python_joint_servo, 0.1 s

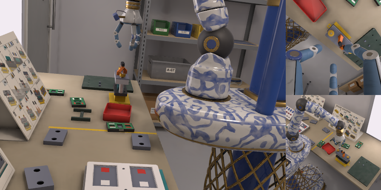R joints 37 19 -29 105 11 58 12, 270 -374 240, 0 0 -100, 14 -99 0, 59, tips 0 -38 147, 32 19 147, -32 18 147. Torso joints 577. Base. Camera 490 927 426, -22 -93 -29, -97 19 12
arm.servo_j([0.643, 0.340, -0.505, 1.836, 0.192, 1.010, 0.208])
arm.gripper.move(0.059)
arm.move_thumb(0.000, -0.038, 0.147)
arm.move_index(0.032, 0.019, 0.147)
arm.move_middle(-0.032, 0.018, 0.147)
torso.move(0.577)
base.move(0.000, 0.000, 0.000)

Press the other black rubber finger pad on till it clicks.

arm.servo_j([0.599, 0.220, -0.526, 1.903, 0.126, 1.053, 0.257])
arm.gripper.move(0.067)
arm.move_thumb(0.000, -0.041, 0.147)
arm.move_index(0.036, 0.020, 0.147)
arm.move_middle(-0.036, 0.020, 0.147)
